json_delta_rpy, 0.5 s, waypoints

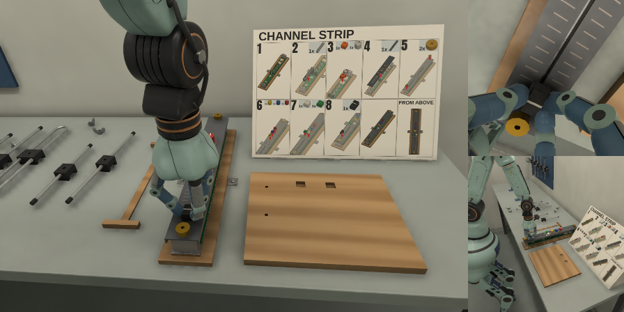R 294 -14 58, 0 0 -100, 28 -96 0, 7, tips 0 -25 146, 5 2 147, -5 2 147. Base. Camera -7 -226 404, 76 34 -56, 38 -92 -5

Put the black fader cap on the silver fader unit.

{"arm": {"position": {"x": -0.1, "y": 0.7, "z": -4.3}, "rotation": {"roll": 0.1, "pitch": 0.0, "yaw": 0.0}, "grip": 0.13, "thumb": {"thumb_x": 0.0, "thumb_y": 18.0, "thumb_z": -7.8}, "index": {"index_x": -25.5, "index_y": -12.8, "index_z": -19.6}, "middle": {"middle_x": 24.2, "middle_y": -12.8, "middle_z": -19.4}}}
